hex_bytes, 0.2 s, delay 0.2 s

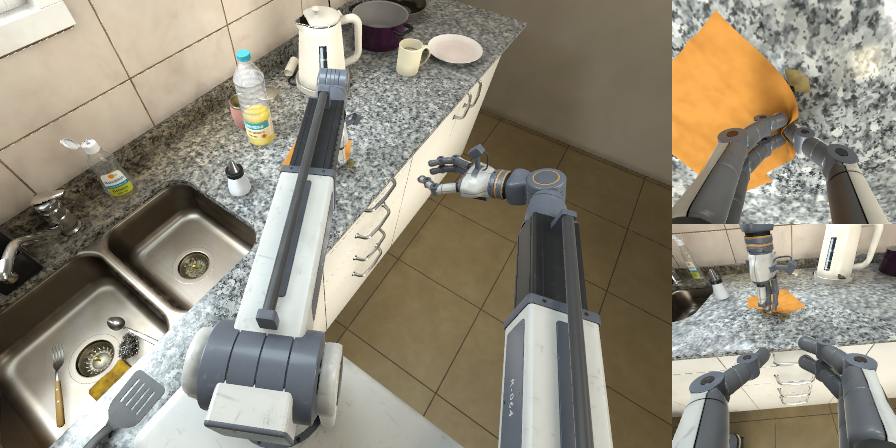R 219 617 571, -71 42 57, 63 1 78, 30, tips 0 -24 146, 12 23 147, -12 23 147. L -7 713 697, -1 100 1, 55 1 -84, 0, tips 0 9 147, 12 -4 148, -12 -4 148. Camera 1634, 0 82 57, 100 0 0

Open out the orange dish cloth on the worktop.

8297C188C7F6842730C318008008008008008008008008007B38186967ED7EC75AFFA800800800800800800800800800
